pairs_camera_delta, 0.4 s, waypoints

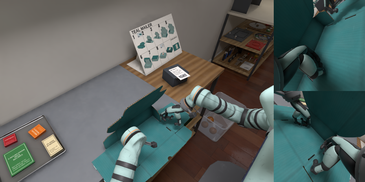R 157 156 838, -8 89 45, -88 -28 39, 26, tips 13 12 91, 13 64 91, 5 37 62. L -9 236 810, 1 74 68, 12 67 -73, 1, tips 15 -29 89, 15 -50 89, 5 -36 62. Base. Camera 1575, 0 -73 -68

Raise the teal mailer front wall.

R: position x=-3 y=+20 z=-15 rotation rx=+9.8 ry=-4.4 rz=-4.1 grip=-1 thumb thumb_x=+0 thumb_y=+1 thumb_z=+0 index index_x=+0 index_y=+1 index_z=+0 middle middle_x=+0 middle_y=+0 middle_z=+1 | L: position x=+0 y=+6 z=+4 rotation rx=-0.6 ry=+0.0 rz=+0.1 grip=+4 thumb thumb_x=+0 thumb_y=+3 thumb_z=+2 index index_x=-1 index_y=-2 index_z=+3 middle middle_x=+0 middle_y=+0 middle_z=+0 | base forward=+0 left=+0 turn_left=+0.0
